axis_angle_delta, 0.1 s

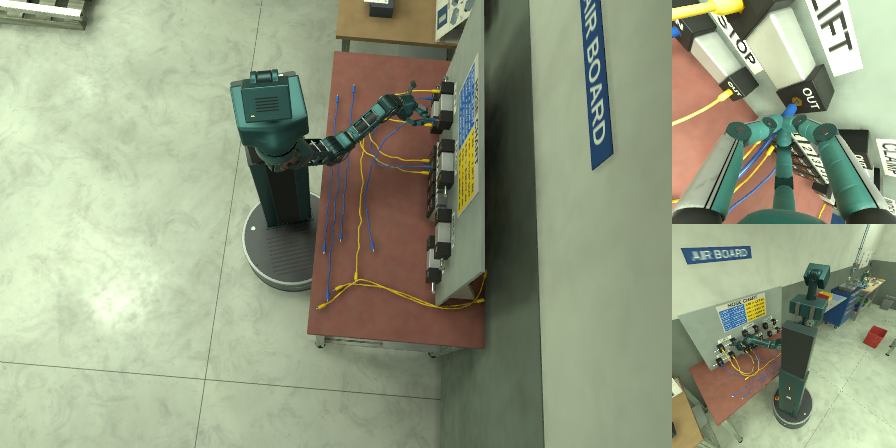R -122 604 239, 27 77 -58, 91 -1 41, 0, tips 0 -10 154, 5 3 152, -9 5 154. Base. Camera 805 -21 2122, -29 9 -95, 22 98 3

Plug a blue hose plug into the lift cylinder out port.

position: 0.1 0.3 0.0; gripper: 0.0; thumb: 0.0 0.9 -0.5; index: -0.7 -0.4 -0.4; middle: 1.1 -0.7 -0.6
base: 0.0 0.0 0.0
